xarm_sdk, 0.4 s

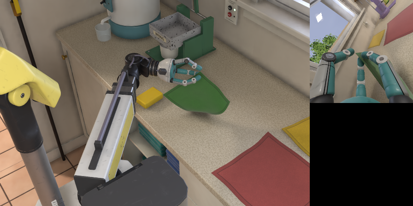R 219 -517 1117, -77 -64 -4, -2 9 -100, 15, tips 0 -28 147, 8 4 146, -8 3 146. Camera -737 270 2114, 63 -39 -67, -57 -82 -6
arm.set_servo_cartesian([218.8, -516.9, 1117.0, -92.4, -4.6, 129.8])
arm.set_gripper_position(89)
arm.move_thumb(0.0, -28.5, 146.8)
arm.move_index(8.0, 3.9, 146.4)
arm.move_middle(-8.4, 3.0, 146.4)

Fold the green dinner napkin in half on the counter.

arm.set_gripper_position(70)
arm.move_thumb(0.0, -28.7, 146.8)
arm.move_index(5.6, 2.9, 144.9)
arm.move_middle(-5.2, 3.2, 145.1)
